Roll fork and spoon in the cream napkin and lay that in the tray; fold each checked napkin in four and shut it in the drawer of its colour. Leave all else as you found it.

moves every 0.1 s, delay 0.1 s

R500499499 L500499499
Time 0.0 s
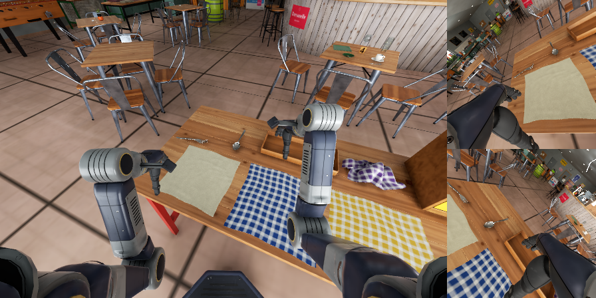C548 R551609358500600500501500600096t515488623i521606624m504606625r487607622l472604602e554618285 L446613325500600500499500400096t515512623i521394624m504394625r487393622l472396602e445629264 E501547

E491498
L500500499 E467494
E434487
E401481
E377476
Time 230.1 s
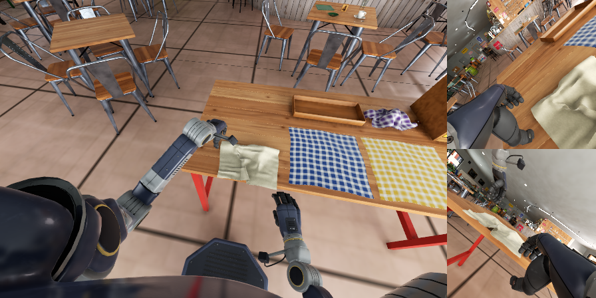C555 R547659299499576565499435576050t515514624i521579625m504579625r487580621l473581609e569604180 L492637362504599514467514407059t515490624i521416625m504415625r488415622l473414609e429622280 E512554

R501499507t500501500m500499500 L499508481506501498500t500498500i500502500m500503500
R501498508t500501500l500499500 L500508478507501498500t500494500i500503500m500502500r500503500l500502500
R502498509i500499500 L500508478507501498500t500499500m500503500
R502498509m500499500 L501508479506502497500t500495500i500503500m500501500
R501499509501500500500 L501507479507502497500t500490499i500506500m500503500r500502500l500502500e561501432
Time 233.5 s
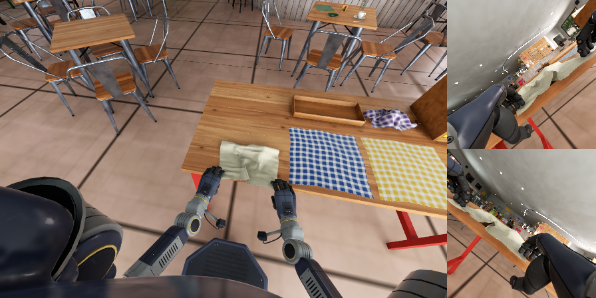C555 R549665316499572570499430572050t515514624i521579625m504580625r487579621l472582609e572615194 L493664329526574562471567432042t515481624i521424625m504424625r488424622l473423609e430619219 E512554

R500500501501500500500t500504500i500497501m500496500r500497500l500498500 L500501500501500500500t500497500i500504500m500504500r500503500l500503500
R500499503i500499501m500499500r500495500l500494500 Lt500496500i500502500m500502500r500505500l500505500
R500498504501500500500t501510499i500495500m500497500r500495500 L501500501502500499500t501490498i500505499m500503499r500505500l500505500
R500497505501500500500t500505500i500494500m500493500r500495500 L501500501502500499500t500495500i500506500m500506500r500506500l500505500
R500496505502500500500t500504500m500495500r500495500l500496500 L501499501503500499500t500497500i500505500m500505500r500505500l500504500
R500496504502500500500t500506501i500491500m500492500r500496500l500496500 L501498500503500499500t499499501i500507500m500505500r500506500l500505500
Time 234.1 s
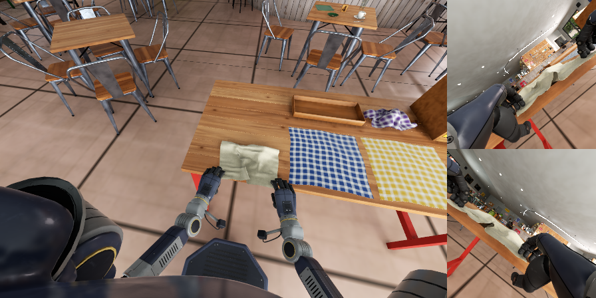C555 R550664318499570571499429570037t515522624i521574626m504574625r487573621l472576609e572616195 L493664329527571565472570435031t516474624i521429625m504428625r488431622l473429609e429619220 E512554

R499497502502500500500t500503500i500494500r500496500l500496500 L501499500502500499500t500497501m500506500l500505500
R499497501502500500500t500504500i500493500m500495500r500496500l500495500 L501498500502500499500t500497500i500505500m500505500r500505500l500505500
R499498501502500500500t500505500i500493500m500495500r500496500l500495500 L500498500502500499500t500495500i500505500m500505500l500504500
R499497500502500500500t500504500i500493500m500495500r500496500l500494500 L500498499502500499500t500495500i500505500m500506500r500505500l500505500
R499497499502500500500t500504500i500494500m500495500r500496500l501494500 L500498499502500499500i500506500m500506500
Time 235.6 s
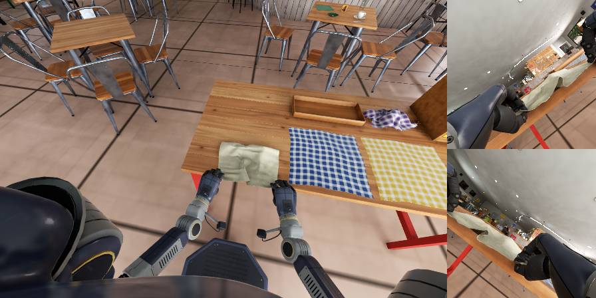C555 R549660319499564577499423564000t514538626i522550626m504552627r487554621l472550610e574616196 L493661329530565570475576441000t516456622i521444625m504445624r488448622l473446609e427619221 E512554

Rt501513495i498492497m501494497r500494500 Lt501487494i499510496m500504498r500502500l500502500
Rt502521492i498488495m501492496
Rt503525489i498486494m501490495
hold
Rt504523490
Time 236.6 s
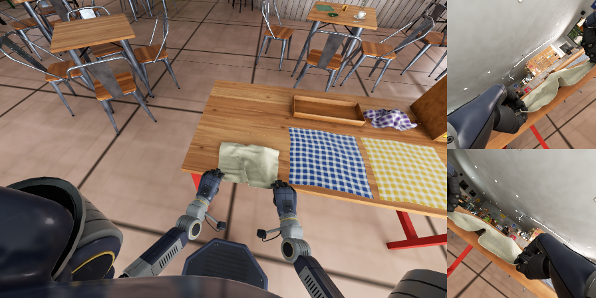C555 R549660319499564577499423564000t511541624i521547624m504552627r487547622l472549610e574616196 L494661329530564570475577441000t516456622i521444625m504446624r488449622l473448609e427619221 E512554

Rr500499500
Lt501490496i499508497m501503499r500502499
R500500499 L500498499t500496499i499505498m501501500r500501499
R500496499 L499495499t500499500i500503499
R500492498 L499491499t500498500i500504499
R499489498t505511497i500495498 L498488499t500497499
R500487499t505512496i500494498m500493497 L498487500t501495498i499505498
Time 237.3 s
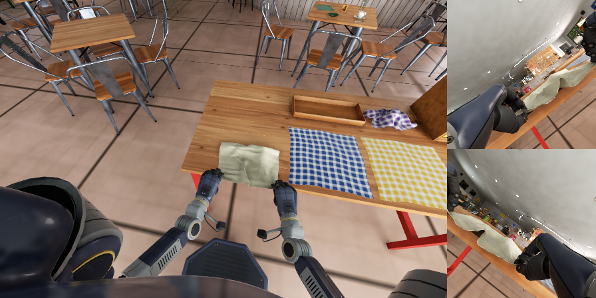C555 R549658318499564577499423564000t511541624i521547624m504552627r487546622l472549610e573615194 L493658329530565570475576440000t515457623i521445625m504446625r488450621l473448609e427618219 E512554

R502485501499500500500t505513496 L498485502499500500500t501494498i499506498
R503483502497500500500t505515495i499494497 L498483504498500501500t501493497m500502499
R503481504496500500500t505516495i498493497m501492496 L497481505497500502500t501491497i500507498r500501500
R503479506495500500500t505516494r501499499 L497479507495500502500t501490496i500507497m500503499
R503477507494500500500t505517494i498491496 L498477508494500502500t501489496i499508497
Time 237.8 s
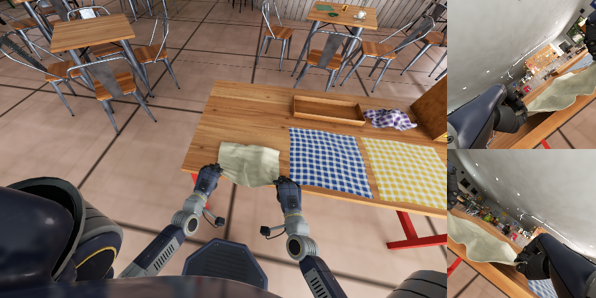C555 R550649320499568573499427568000t511542624i522548625m504552627r487546622l472549610e568615191 L492650331528568568473573438000t515457623i521445625m504446624r488451621l473448609e430617216 E512554

R503477507493500500500t505518494i498490496m501491496 L498476509494500502500t501488495m500503499r500501499
R502477508493500500500t505519493 L498477510494501503500t501487495i499509497
R503477509493500500500t505520492i498489495m501490495 L498477511494501503500t502486494i500510496m500504498
R504478510493500500500t506521491i499488495 L499478512494500503500t502485494i500511496e542505505
R505480513492500500500 L500480514493500503500l500501500
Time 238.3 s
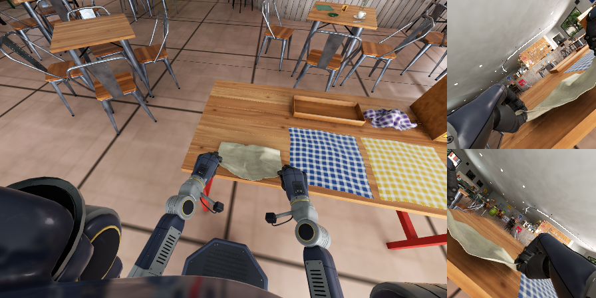C555 R552637324499577564499436577000t511543624i521549625m504552627r488545621l472549610e543620196 L491638336525577559469564429000t515456623i521445625m504447624r488452620l473448609e450619215 E512554

R506481515491500500500 L501480517492500503500
R506481518490501500500 L501480520491499503500
R506480521489501500500 L501480523490498504500
R506481522489501500500 L501482523490498504500
R506483522490502500500 L501484522490499504500
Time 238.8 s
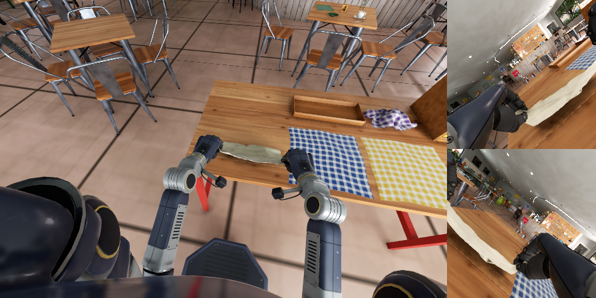C555 R555627333500587549500451587000t512543624i523547625m505552627r488545621l472549610e546628219 L491627346518587546467549420000t516456623i522445625m504447624r488452620l473449609e452628238 E512554

R505485518491502500500 L501486519491499503500
R503488514493501500500 L500488515493498503500
R502493507496501500500 L500493507
R501497501 L500496501
hold
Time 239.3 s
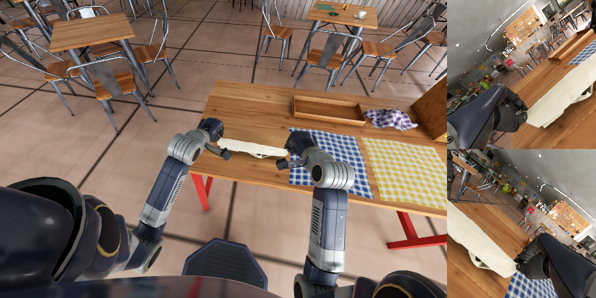C555 R557622340501593538502462593000t512543624i523547625m505552627r488545621l472549610e554630234 L491622353513593535467537413000t516456623i522445626m504447624r488452620l473449609e441629259 E512554

R500499498
hold
hold
hold
hold
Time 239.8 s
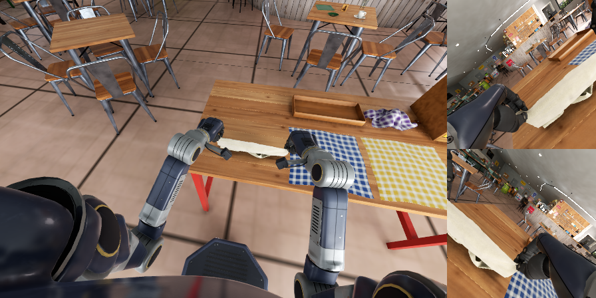C555 R557622340501593538502462593000t512543624i523547625m505552627r488545621l472549610e554630235 L491622353513593535467538414000t516456623i522445626m504447624r488452620l473449609e441629260 E512554

hold
hold
hold
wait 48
R499504494501500500500 L498504494501500500500
R498509488502499500500 L497508488502500499500
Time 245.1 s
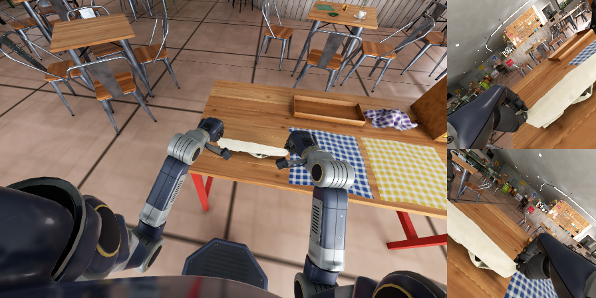C555 R557622339501592538502462592000t512543624i523547625m505552627r488545621l472549610e553630233 L491623352513593535467538414000t516456623i522445626m504448624r488452620l473449609e442630257 E512554

R498511482504500500500 L497511482504500498500
R497513480505500500500 L496512480504500498500
R497515480504500500500 L496514481504500499500
R496515482504500500500 L496515483504500499500
R496516484504500500500 L496516483504500499500
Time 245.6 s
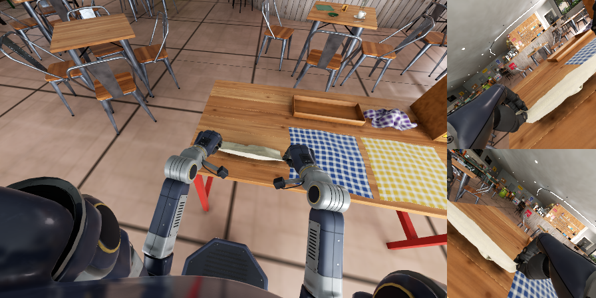C555 R555630331501589545502455589000t512543624i523547625m505552627r488545621l472549610e544627215 L490630344516589542468545417000t516456623i522445626m504448624r488452620l473449609e456627232 E512554

R497517485504500500500 L496517484504500498500
R497517484504500500500 L496518484504500498500
R497518484504500499500 L496519484504500499500
R497518486504500499500 L496519485503500499500e490489478
R498518489504500500500 L497518488503500499500
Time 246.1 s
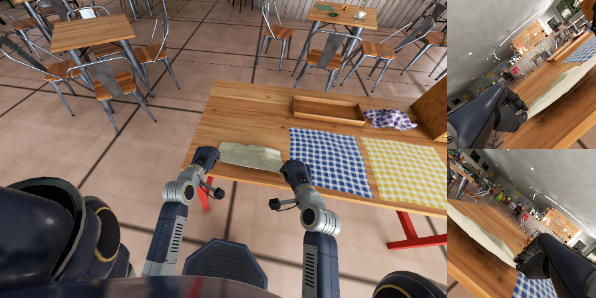C555 R554639323501586551501449586000t512543624i523547625m505552627r488545621l472549610e538621200 L488640336519586548469552420000t516456623i522445626m504448624r488452620l473449609e457619215 E512554

R498518491504500500500 L498518491503500499500
R498519492503500500500 L498518493503500499500
R499519493502500500500 L498518494503500499500
R500518494503500500500 L498519494502500499500
R499518494 L498518494502500499500
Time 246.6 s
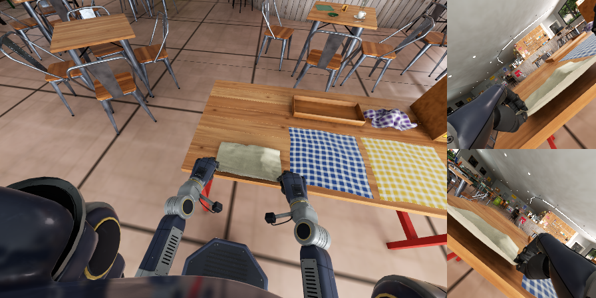C555 R553649319501582557502443582000t512543624i523547625m505552627r488545621l472549610e545618192 L487650332520583553470556423000t516456623i522445626m504448624r488452620l473449609e448617211 E512554

R499516495502500500500 L498516495502500499500
R500513496502500500500 L499513496
R499510497 L499510498501499500500
R500506498501500499500 L500506498
L500502499
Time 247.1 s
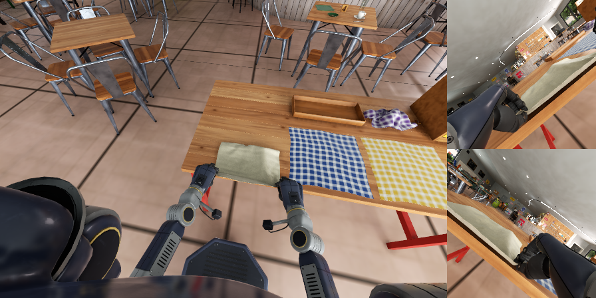C555 R553656318501581559501441581000t512543624i523547625m505552627r488545621l472549610e552617190 L487656331521581555471559424000t516456623i522445626m504448624r488452620l473449609e441617212 E512554

R500500499500500500500
hold
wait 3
Rt505520492m500490495
R500499499t504514494i497493497m500493496r499502500l500502500 L499500499t501492496i499507497m500501499r500497501l499497500
R500499498t503498499i498506500m499504498r500508500l499509500 L499500498t500506500i499497499m500493501r500488501l499490500
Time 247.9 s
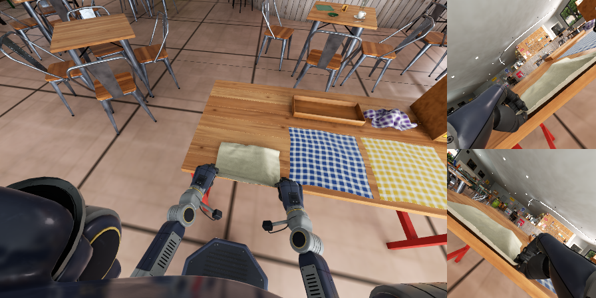C555 R553656318501581559501441581000t512543624i523547625m504552627r488545621l472550610e552616190 L487656330521581555471558424000t516456623i522444626m504447624r488452620l473448609e441617212 E512554

R499500497t503498500i499506501m500501498r499508501l500505500 L499499497t499509502i499497500m500494502r500491501l500492500
R499500497t504489500i499514500m500510498r500513501l500513500 L499499497t499519502i499488500m500485501r500484501l500485500
R498499497t504493501i499509500m500504499r500506501l501504500 L499500496t499510502i500494501m500495501r500494500l500494500
R498498494t501487500i499513499m500510500r500509500l501509499 L499499494t500512500i500489500m500490500r500490500l500491500
R498498491499500500500t500496500i500504500m500503500r500505500l501504499 L498498492t500502500i500498500m500498500r500497500l500497500
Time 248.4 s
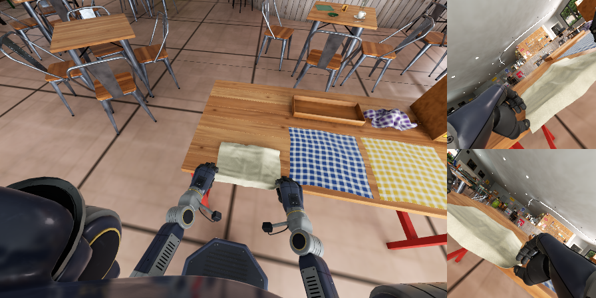C555 R552656316501581559501441581013t516533624i520561625m504560625r488559622l472561610e553615189 L486656329521581555471558424021t515471625i521435626m504435626r488436621l472434609e440616210 E512554

R498498488t499490500i501509500m500510500r500510500l500509500 L498497488499501500500t500507500i500493500m500493500r500492500l500492500
R498497487499500500500t500496500i501503500m500504500r500506500l500506500 L497496487t500502500i500498500m500498500r500497500l500497500
R497495488498500500500t500490500i500509500m500510500r500511500l500511500 L498495488498500501500t500507500i500494500m500494500r500493500l500493500
R497494492497500500500t500497500i500502500m500503500r500504500l500504500 L499494492t500502500i500498500m500498500r500498500l500498500
R499490497496500500500t500491500i500509500m500509500r500510500l500509500 L500490496497499501500t500507500i500493500m500493500r500493500l500493500
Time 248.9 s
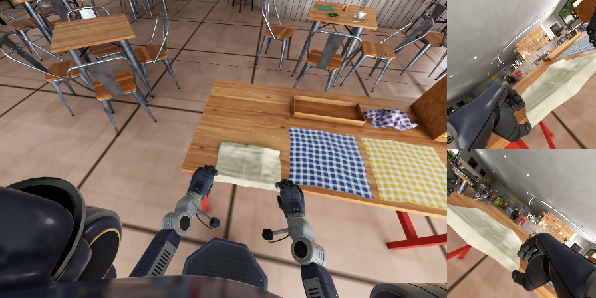C555 R551654310501583556502444583034t515522624i521572625m504572625r488572621l472574609e549611184 L485654323520583553470556423036t515479625i521427625m504428626r488427622l472425609e440612205 E512554

R500487500496501500500 L501487500495499501500
R501491501497501500500 L500491502
Rl500502500 L500497501499500501500e501501501
R499497501t500496500i500503500m500503500r500503500l500503500 L500498500t501503500i500498500m500497500r500498500l500497500
R499489502497500500500m500504500r500503500l500504500e477501508 L501489501497500501500t501504500i500497500m500496500r500497500l500496500
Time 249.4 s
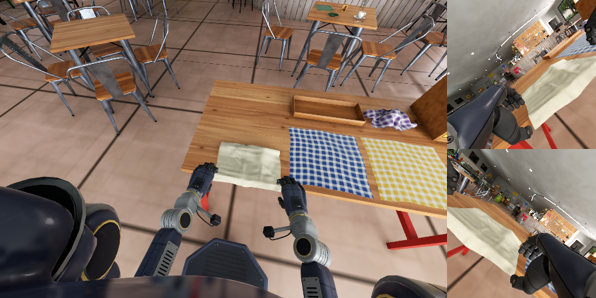C555 R551650310502585552502448585047t515516624i521578625m504578625r488579621l472581609e541611185 L485650323518585549470552420047t515484625i521422625m504422626r488422622l472420609e447611204 E512554

R500482503494501501500m500503500e464503515 L501482503494499502500r500497500
R501486503496502501500e476502512 L500486503t500502500e518501502
R501495501 Le497502502
R500498500499500500500t500496500i500504500m500503500r500504500l500503500 L500498500500500500500t500504500i500496500m500497500r500496500l500497500e490503502
R499493501498500500500 L500493500498499500500e501503503
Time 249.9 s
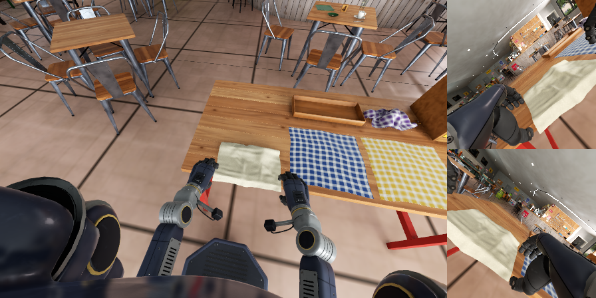C555 R551645311502588547504453588054t515512624i521581625m504581625r488582621l472584609e530612189 L486645324516588545470547417054t515488625i521419626m504418626r488418622l472415609e453612204 E512554

R500488502497501500500m500503500r500503500 L501488501496499501500e511502504
R501491501497501500500 L500491502
L500496501
hold
hold
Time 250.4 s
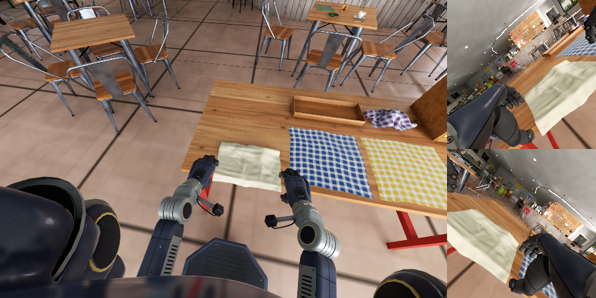C555 R551642311502590544505456590060t515509624i521584625m504584625r487585621l472587609e527613192 L486642324514590541470544415060t515491625i521416625m504416626r488415622l472413609e455612205 E512554

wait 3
L500501500
hold
L500500500
hold
R500499500
R500499506499500500500l500501500 L502499505498499501500
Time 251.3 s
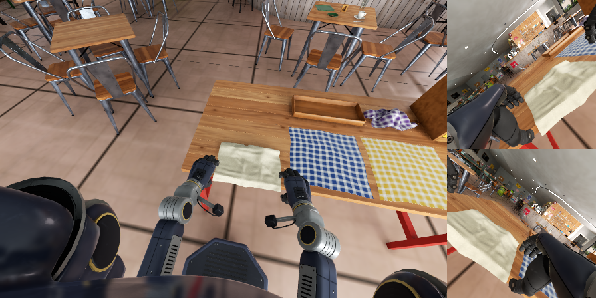C555 R552642311502590544505456590060t515509624i521584625m504584625r487585621l472587609e527613192 L486642324515590541470544415060t515491625i521416625m504416626r488415622l472413609e455612206 E512554

R500498517496501501500 L505499516496498501500e510516522
R500498527493502501500i500501500 L506498527493498502500m500499500l500499500
R501498534491503501500 L508497533491497503500
R502497537490503501500 L508497535491497503500
R503497536490503501500 L508498534491497502500
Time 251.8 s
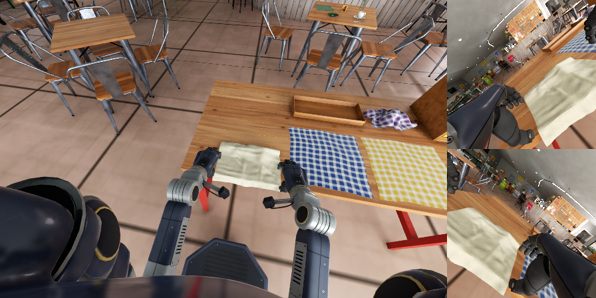C555 R552641323502594533508467594060t515509624i521585625m504584625r487585621l472588609e534625213 L489641336510594531472533410060t515491625i521416625m504415626r488415622l472412609e457625228 E512554

R502498534491503501500t500499500m500501500r500501500 L507498533491497502500t500501500i500499500r500499500
R502498533491503501500 L506498532492497503500
R502499532492503501500 L506499531492497503500
R502501529493503501500 L507502529493498502500
R502504527494502502500 L506504528494498501500
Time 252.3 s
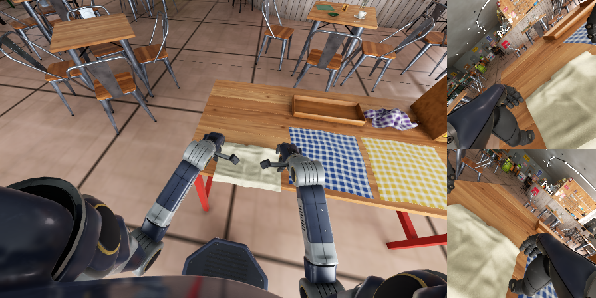C555 R553641341503599516514484598061t515509624i521585625m504585625r487586621l472588609e564629240 L492641353503599516476516404062t515492625i521415625m504415626r487414622l472412609e437627269 E512554

R503508526495502502500 L506508526494498500500
R502512525495502501500 L505512525495498501500
R502515524495502501500 L505515523496498501500
R502515521496501501500e512489524 L504514520496498501500
R502512516497501501500 L503512515496499500500
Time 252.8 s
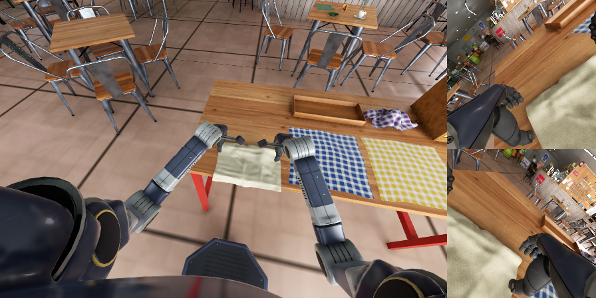C555 R554648355501600505518495598061t515508624i521585625m504585625r487586621l472588609e573623257 L495648366500600505480505402062t515492625i521415625m504415626r487414622l472412609e436621286 E512554

R502508510498501501500 L502508511498499500500
R500504504
L500500500
hold
R500499499
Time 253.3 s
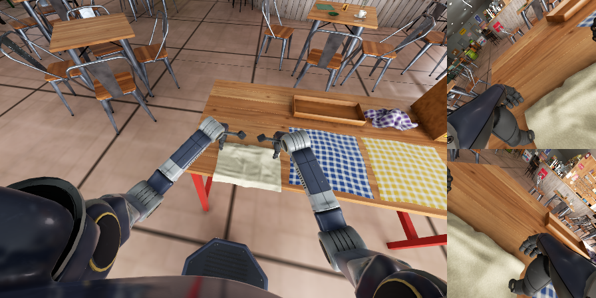C555 R555651359500600502519498598061t515508624i521585625m504585625r487586621l472588609e574621260 L496651371500600502481502402062t515492625i521415625m504415626r487414622l472412609e437620289 E512554

hold
hold
R500499499
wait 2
R500502499 L500503499
R500506499 L501507500
R500510499 L501510500
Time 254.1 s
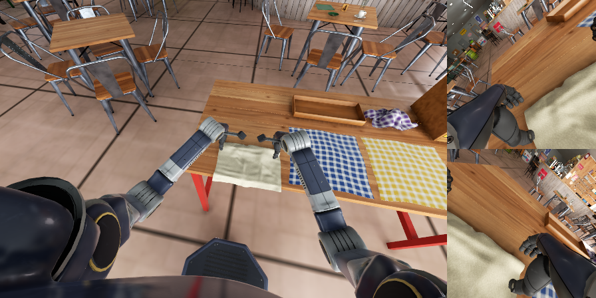C555 R555651359500600502519498598061t515508624i521585625m504585625r487586621l472588609e573621259 L496652370500600502481502402062t515492625i521415625m504415626r487414622l472412609e437620288 E512554

R500511500 L501510499
R500511500 L501511499
R500510500 L501510499
R500509499 L501508499e499498502
R500506499 L501506499
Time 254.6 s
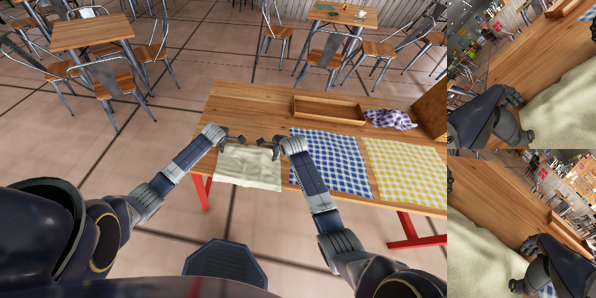C555 R555658359500600502519498598061t515508624i521585625m504585625r487586621l472588609e572622258 L496658371500600502481502402062t515492625i521415625m504415626r487414622l472412609e437620287 E512554

R500504499
L500504499
hold
L499504499500500500500t501499500
hold
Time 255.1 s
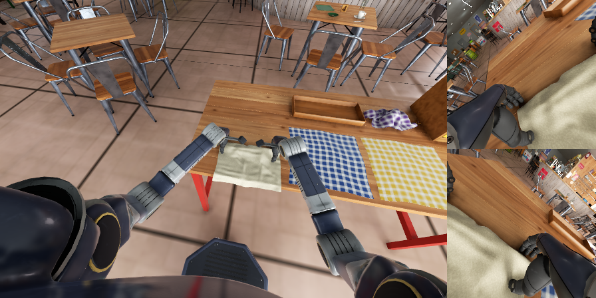C555 R555659360500600502519498598062t515508624i521585625m504585625r487586621l472588609e572622259 L497659371500600502481502402063t514493624i521415625m504415626r487414622l472412609e437620289 E512554

Rt500504500i500497500m500496500r500496500l500496500 Lt501495500i500504500m500503500r500504500l500504500
Rt500507500i499496500m500498500r500494500l500494500 Lt501492500r500506500l500506500
Rt500504500i500497500m500497500r500497500l500498500 Lt501480499i500509500m500505499r500506500l500506500
Rt500509500i500496500r500495500l500496500 Lt502477498i500510499m500506499r500505500l500504500
Rt501516499i500492500m500496500r500496500l500496500 L500504499t502476497i500511499m500507499r500505500l500504500
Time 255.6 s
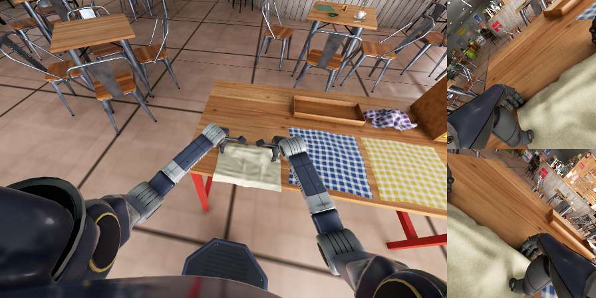C555 R555659360500600502519498598056t515511624i521581625m504582625r487581621l472583609e572622259 L497659371500600501481501402049t515484624i521422626m504419625r488420622l472419610e437620289 E512554

R500503499t500502500i500499500m500499500r500496500 L499504499t502480495i500512498m500509499r500507500l500507500
R500503498t501511499i500494500m500496500r500496500l500496500 L499503498t500494499i500506499r500508500l500508500
R499503497t500501500i500497500 L499503496t499503501i500504500m500505500r500508500l500508500
R499503496t500502500i500496500m500491500r500495500l500495500 L499502495t499505502i500502500m500504500r500507500l500506500
R499503496t500502501i500496500m500495500r500495500l500495500 L499502495t500498500i500505500m500504500l500504500
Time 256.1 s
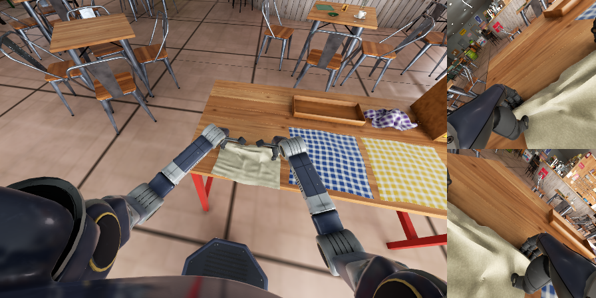C555 R555659359500600502519498598040t515520624i521574625m504578625r488575622l472577609e572623258 L497659371500600503481503402022t516467622i521431624m504429624r488431622l472429610e437621287 E512554

R499503496t500506501i500496500m500492500r500495500l500495500 L499503496t501492498i500508499m500505500r500503500l500503500
Rt500502501i500496500r500495500l501495500 L499503496t502482494i499513497m500507499r500502500l500503500
R500503497t501506500i500493500m500492500r500495500l501495500 L499503495t502479492i499515496m500508498r500503500l500503500
R500503497t501504500i500496500m500495500r500495500l500495500 Lt502481492i499515496m501508498r500504500l500504500
R500503497i500496500m500495500r500495500l500495500 L499502497t501487495i500512497m501506499r500504500l500504500
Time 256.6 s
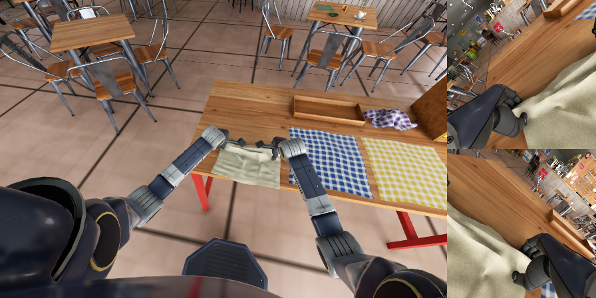C555 R554659358500600502519498598026t515525624i521567625m504567625r488567622l473569609e572623257 L497659369501600503481503402000t517453618i520439623m504437623r488436622l472434610e437621286 E512554

Rt500504500i500496500m500497500 Lm501507498r500504500l500504500
Rt500504500 L499503498t501491496m500507498r500504500l500504500
Rt500505500i500496500m500495500r500495500l500496500 Lt501489495i499513496m500508498r500504500l500504500
R500503498t500505500i500496500r500496500 Lt502486493i499515495m500509497
Rt500505500i500496500m500495500r500495500l500495500 L499504497t502485493i499516495m500509497r500502500
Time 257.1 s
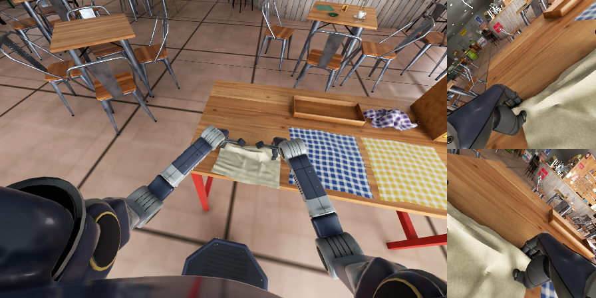C555 R554659357500600502519498598017t515529624i521561625m504561625r488561622l472563609e572623256 L496659369501600503481503402000t517453619i521440624m504439625r488442622l472440610e437622286 E512554

Rt500505500i500496500m500497500 L499504497t502484492i500516494m500509496r500502500l500502500
Rt500505500i500497500
Rt500506500i500495500m500495500r500495500l500494500 Lt502483491i499517493m501510496
Rt500506500i500495500m500495500r500495500 Lt502483492r500501500
Rt500506500i500495500m500495500r500495500l500494500 Ll500501500
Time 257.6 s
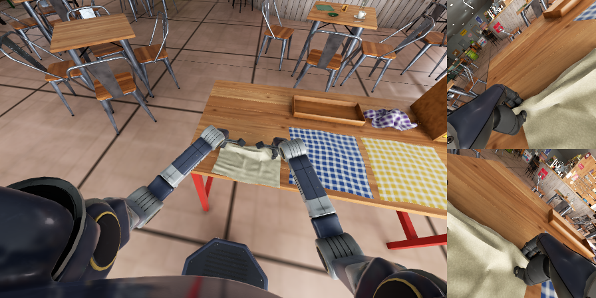C555 R554658357500600502519498598005t514535625i521555626m504555625r487555622l472556610e572623256 L496659369501600503481503402000t517453619i521440625m504440625r488445622l472443610e437622286 E512554

Rt501507500i500495500m500495500r500495500l500494500 Li499518493r500501500
R500504499t501507500i500494499m500495500r500495500 Lt502483491m501510496
Rt501508499r500495500
Rt502519493i499490496m500495497
Rt504532486i498483493m501491495 Lr500501500l500501500
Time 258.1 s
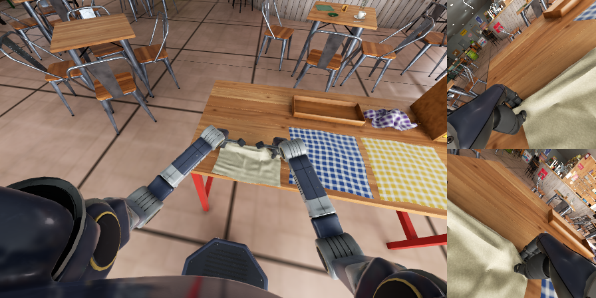C555 R554658357500600502519498598000t514538626i522552626m504550627r487548622l472549610e572623257 L496659369501600503481503402000t516452619i521440625m504440625r488446622l473444610e437622286 E512554

Rt505539480i497479490m501489494
Ri498478490
hold
Rm503491495
hold
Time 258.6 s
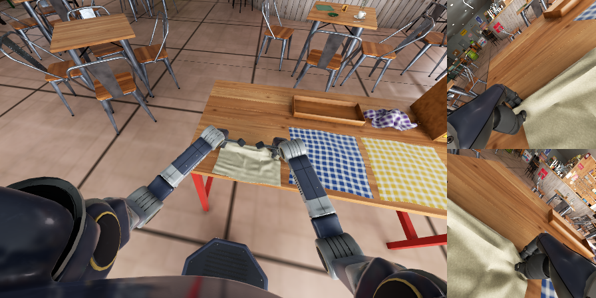C555 R554658357500600502519498598000t515541625i522552626m502548625r487546622l472549610e572623256 L496659369500600503481503402000t516452619i521440625m504440625r488447622l473445610e437622286 E512554

R500503499 L500503498
R500500499 L500501498
R500497499 L500498498i499519493
R499494499 L500495498
R499491499 L500492498t502484493i499518494
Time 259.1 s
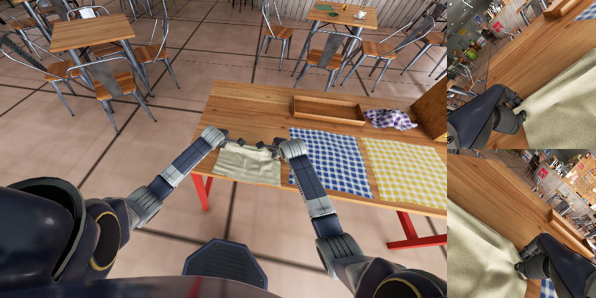C555 R554658357500600502519498598000t515541625i522552626m504548626r487546622l472549610e572623256 L496658368500600502481502402000t516452619i521440625m504441625r488447622l473445610e437621285 E512554

R500490499 L500491498t501489495i500515494m500507497
R500490499t504537481 L500490499t501492497i500513495m500505498r500501500l500501500
R500491499 L500490500i499514495m500505498
R499492499 L499492500t500490496
R500494499 L499494499i499515495m500505498
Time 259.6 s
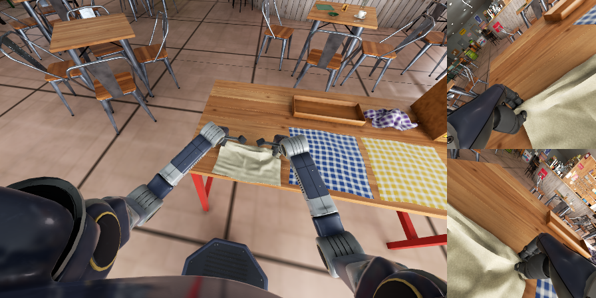C555 R554653357500600502519498598000t515541625i522552626m504549626r487546622l472549610e572623257 L496654368500600502481502402000t517453620i521440626m504444624r488447622l473445610e437621287 E512554

R500496499 L499496499t501489495
R500497499 L500498499t501488495
L500499499t501487494i499516494m501505498r500501500l500501500
hold
Lt501486494i498517494m500506498
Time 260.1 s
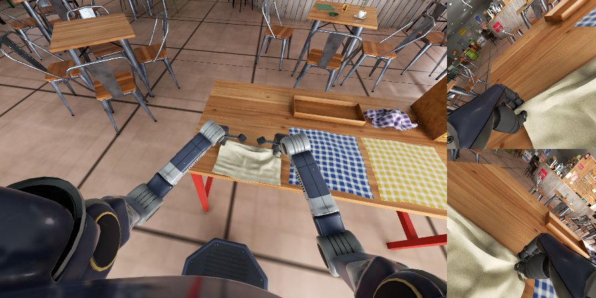C555 R554652357500600502519498598000t515541625i522552626m504549626r487546622l472549610e572622257 L496652368500600502481502402000t518453621i523440626m504445624r488448622l473446610e437621287 E512554

Lt500485493
Li498518493m500506497
Lt501483492i498519493m501506497r500501500l500501500
R500499499 L500498499t501482491i498519492
R500497499 L499496498i498520492m501507497
R500494498501500499500 L499494498501500500500t502481490
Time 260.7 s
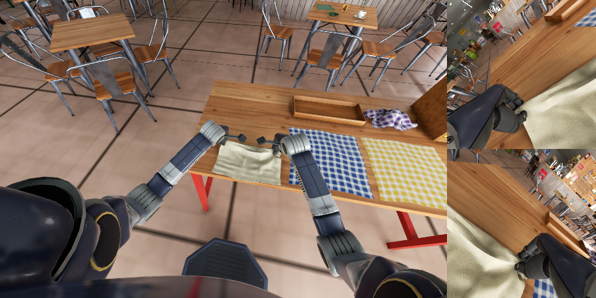C555 R554652357500600502519498598000t515541625i522552626m504549626r487546622l472549610e572622257 L496652368500600502481502402000t517453621i521440626m504446624r488449622l473447610e437621287 E512554

R500492497502500499500 L499492498502500500500
R499491496 L500491497t502480489i498521491
R499491496502500500500 L500491497502500499500
R499491496 L500491498
R500491496501500500500 L499491498501500500500t502482491i501520492
